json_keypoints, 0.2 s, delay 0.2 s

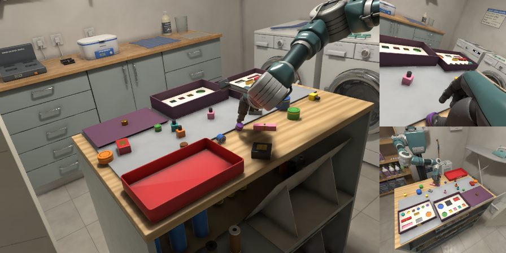R 503 116 58, 45 3 -89, 68 -66 32, 12, tips 15 28 125, 15 65 125, 7 44 74, -10 40 66, -22 39 60. Base. Camera -143 637 449, 79 -42 -45, -51 -85 -10
{"arm": {"points": [449.0, 112.6, 165.2, 492.3, 126.3, 53.0, 514.0, 105.5, 63.3], "thumb": [15.2, 27.7, 124.7], "index": [15.4, 65.4, 125.2], "middle": [6.5, 43.7, 73.8], "ring": [-10.0, 40.1, 66.0], "little": [-21.7, 38.7, 59.7]}, "base": [0.0, 0.0, 0.000]}

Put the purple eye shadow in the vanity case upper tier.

{"arm": {"points": [446.2, 114.6, 142.7, 486.8, 130.8, 29.2, 513.9, 104.8, 42.1], "thumb": [15.2, 22.8, 124.7], "index": [15.4, 71.3, 125.2], "middle": [6.5, 43.8, 74.0], "ring": [-10.1, 40.1, 65.4], "little": [-21.4, 38.7, 59.7]}}
